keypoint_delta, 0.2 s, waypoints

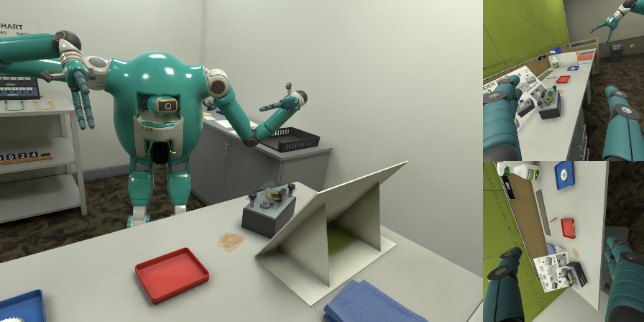R -399 183 777, 46 65 -61, -32 76 57, 126, tips 0 -75 146, 12 74 147, -12 74 147. L 170 202 1165, -50 7 -86, -83 27 50, 126, tips 0 75 145, 12 -74 147, -12 -74 147. Base. Camera 519, 3 35 93, 100 -9 0

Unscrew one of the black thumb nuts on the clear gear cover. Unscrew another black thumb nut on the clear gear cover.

R500500500t500500500i500500500m500500500 B505500510
